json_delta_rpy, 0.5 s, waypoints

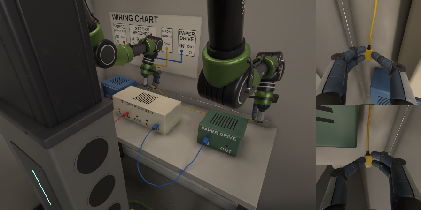R 516 -302 97, 26 0 -97, 93 27 25, 12, tips 0 -15 144, 12 15 146, -12 14 146. L 535 247 97, 30 0 -96, -94 17 -29, 12, tips 0 15 144, 12 -14 146, -12 -14 146. Base. Camera -239 -347 561, 69 50 -52, 58 -82 -2

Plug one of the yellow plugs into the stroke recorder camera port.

{"right": {"position": {"x": -69.5, "y": 55.1, "z": 145.3}, "rotation": {"roll": -12.8, "pitch": -15.2, "yaw": 27.3}, "grip": 0.00, "thumb": {"thumb_x": 0.0, "thumb_y": 22.2, "thumb_z": -11.1}, "index": {"index_x": 0.0, "index_y": -17.8, "index_z": -7.7}, "middle": {"middle_x": 0.0, "middle_y": -17.7, "middle_z": -7.7}}, "left": {"position": {"x": -96.2, "y": 15.1, "z": 148.9}, "rotation": {"roll": 16.6, "pitch": -12.9, "yaw": -28.2}, "grip": 0.00, "thumb": {"thumb_x": 0.0, "thumb_y": -22.9, "thumb_z": -11.8}, "index": {"index_x": 0.0, "index_y": 18.3, "index_z": -8.3}, "middle": {"middle_x": 0.0, "middle_y": 18.3, "middle_z": -8.3}}}
